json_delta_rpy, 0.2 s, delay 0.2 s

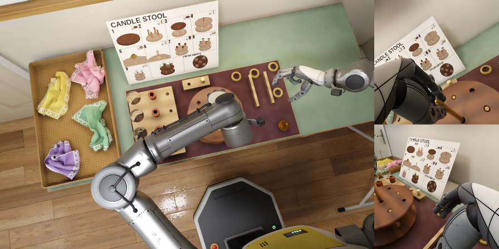R 589 -219 193, -20 54 -82, 94 34 0, 69, tips 12 9 134, 25 94 135, 7 93 135, -11 44 71. L 596 40 231, 3 -2 -100, -100 0 -3, 2, tips 17 -39 134, 26 -61 135, 6 -54 135, -11 -46 63. Base. Camera 423 217 1087, 17 -6 -98, -30 -95 0

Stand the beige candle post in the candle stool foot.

{"right": {"grip": 0.67}, "left": {"position": {"x": -0.2, "y": 0.3, "z": -4.3}, "grip": 0.00}}
